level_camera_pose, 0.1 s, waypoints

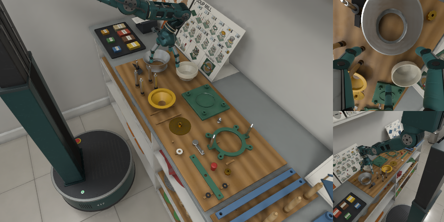R 3 743 1000, 0 100 0, 97 0 25, 138, tips 0 -77 153, 67 39 153, -67 39 153. Base. Camera 864, 0 76 65, 100 0 0
R501686500500600500597500525138t500500500i500500500m500500500 B500500500

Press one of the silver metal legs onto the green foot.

R500688498500600500599500484109t500511500i485492500m515492500
